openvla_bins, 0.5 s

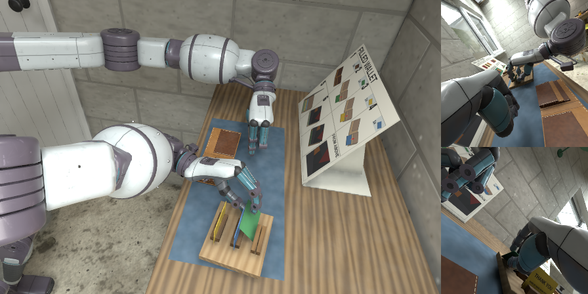R 69 142 710, 56 82 11, 68 -39 -62, 15, tips 22 40 154, 30 75 154, 5 75 154. L 96 8 850, -9 92 38, -4 -38 92, 0, tips 30 -54 100, 26 -60 154, 8 -54 94. Base. Camera 632, 5 -74 -67

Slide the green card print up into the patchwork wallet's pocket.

127 129 126 128 128 128 20 128 132 127 128 126 128 128 125 128 128 128 128 128 128 128 0 128 128 128 128 128 128 128 128 128 128 128 128
